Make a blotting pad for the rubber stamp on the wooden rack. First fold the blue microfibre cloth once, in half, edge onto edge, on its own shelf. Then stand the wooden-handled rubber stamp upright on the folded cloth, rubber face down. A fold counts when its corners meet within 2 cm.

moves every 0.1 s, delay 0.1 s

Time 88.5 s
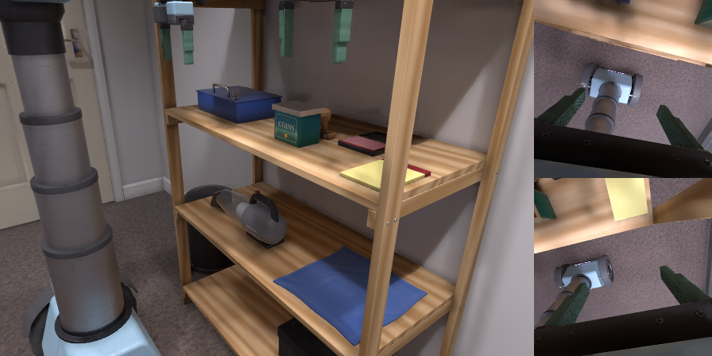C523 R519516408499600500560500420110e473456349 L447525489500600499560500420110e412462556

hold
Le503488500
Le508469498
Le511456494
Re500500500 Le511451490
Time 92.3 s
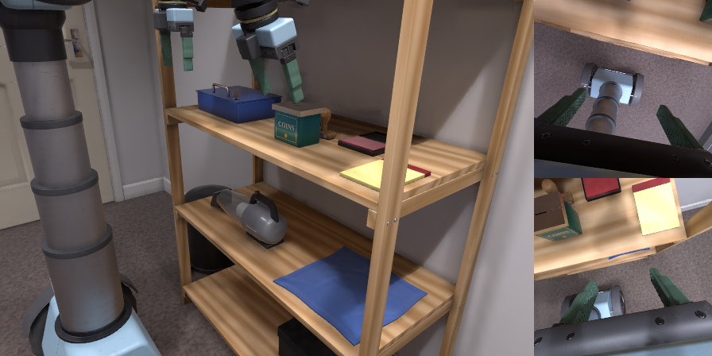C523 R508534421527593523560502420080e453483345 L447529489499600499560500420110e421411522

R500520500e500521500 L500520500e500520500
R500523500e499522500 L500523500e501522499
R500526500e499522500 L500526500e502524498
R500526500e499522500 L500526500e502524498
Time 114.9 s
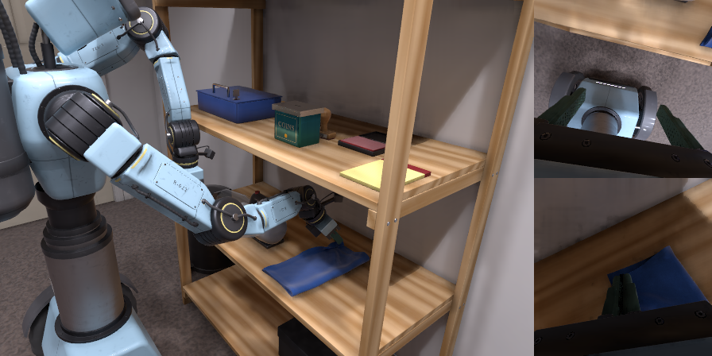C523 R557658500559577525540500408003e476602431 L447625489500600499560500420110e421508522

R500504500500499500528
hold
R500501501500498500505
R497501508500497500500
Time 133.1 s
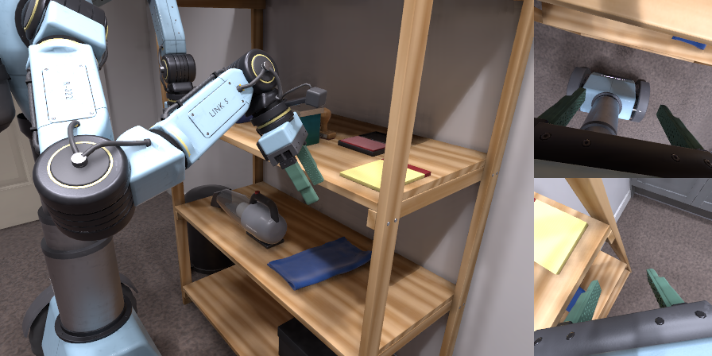C523 R523569398552585489479500402071e452546348 L447584489499600499560500420110e421467522

R524482537501487488500
R528479543502484486500
R530476547503483485500e526486508
R529475549502482485500
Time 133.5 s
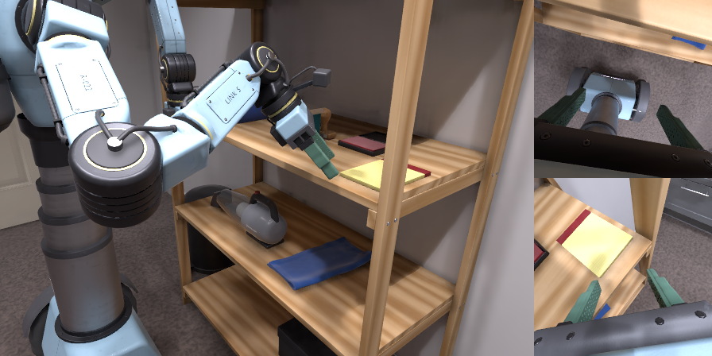C523 R531563411563577499494504400071e461542351 L447584489500600499560500420110e421467522

R528476550502482485500
R526477551502483486500
R523478552502483488500
R518480554501483491500
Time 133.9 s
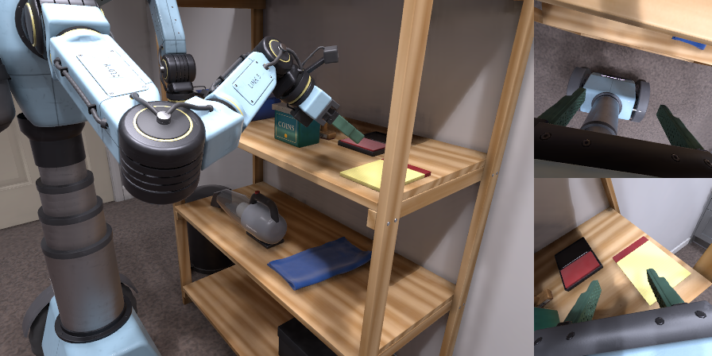C523 R545552435577560522524505403071e472538357 L447584489500600499560500420110e421467522

R513483555499484494500
R505486557497485498500
R497491557496486504500
R486497556493489510500
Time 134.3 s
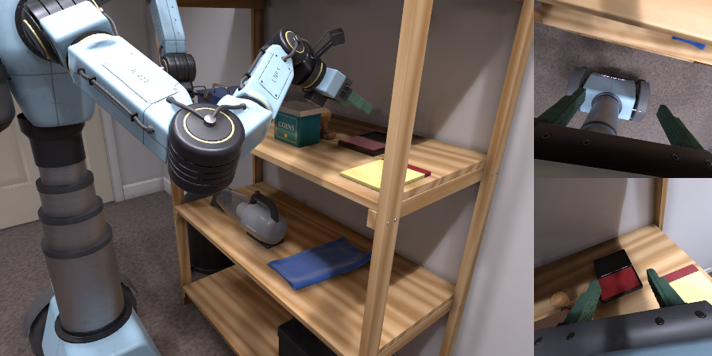C523 R550545458575554539546500411071e483542372 L447584489499600499560500420110e421467522

R477502553491492514500
R474503548490493516500
R476503541490495515500
R481503531492496512500
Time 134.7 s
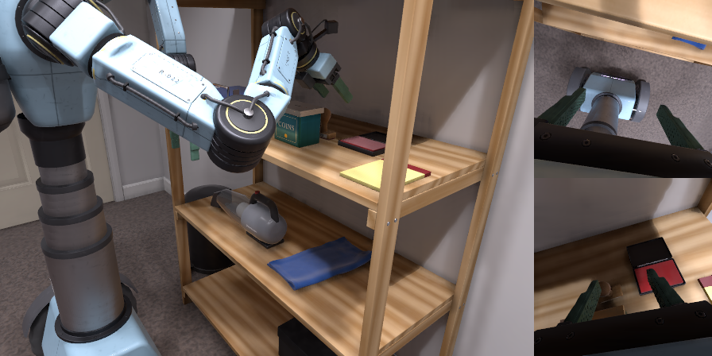C523 R542544481558571540557499418071e492542396 L447584489499600499560500420110e421467522

R486502520495497508500
R493501510498499504500
hold
hold
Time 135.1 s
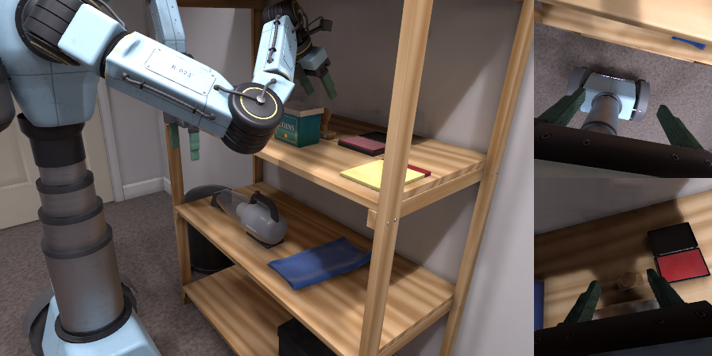C523 R535545491547581535561500421071e495540409 L447584489499600499560500420110e421467522

hold
hold
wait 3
R503507500498500503496
R507515500496500506493
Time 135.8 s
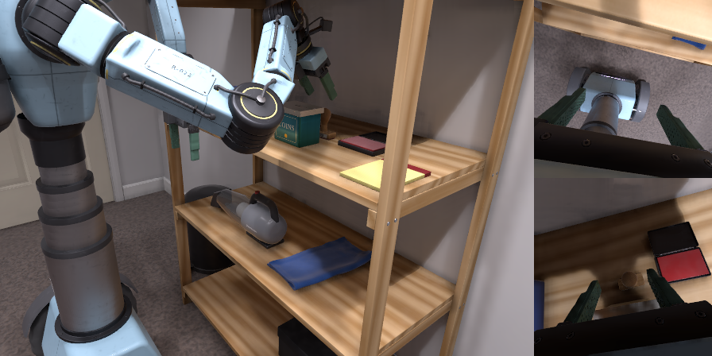C523 R536546491547581535561500420071e494540409 L447584489500600499560500420110e421467522

R508522502495500508500
R508525502494500508497
R506524502495500506500
R503522501497500504500
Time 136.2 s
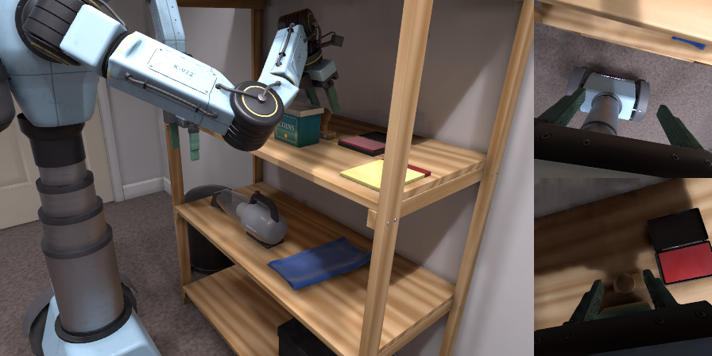C523 R539555491537589528561500420061e495540413 L447584489500600499560500420110e421467522

R501519501498500503500
R501515500
R501509501499500501500
hold
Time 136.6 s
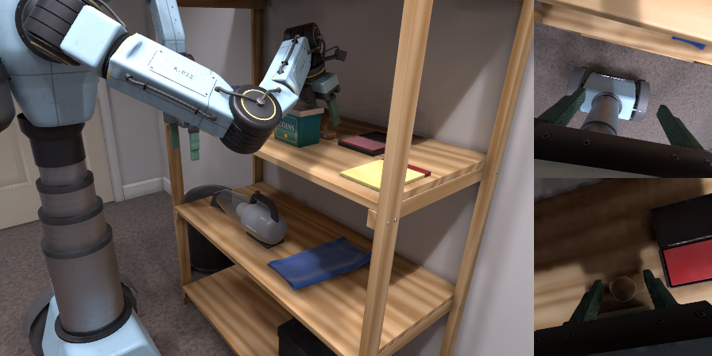C523 R540563492534591526561500421061e494542414 L447584489500600499560500420110e421467522

R500500500
R499500500500500500494
hold
hold
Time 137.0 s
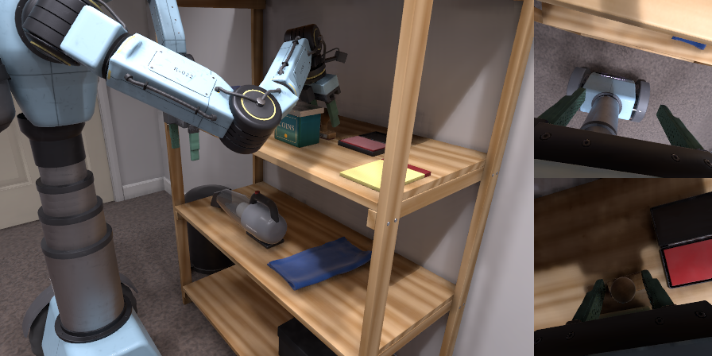C523 R540563492533591525561500420055e493542415 L447584489500600499560500420110e421467522

hold
R500500500500500500494
hold
R500500500500500500494
hold
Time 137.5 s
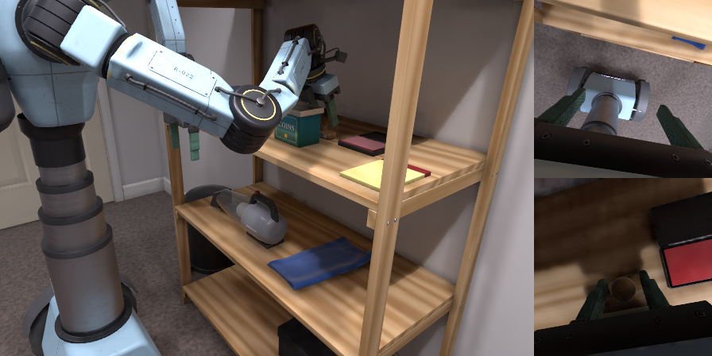C523 R540563492533591525561500420049e493542415 L447584489499600499560500420110e421467522

R500500500500500500494
hold
R500500500500500500494
hold
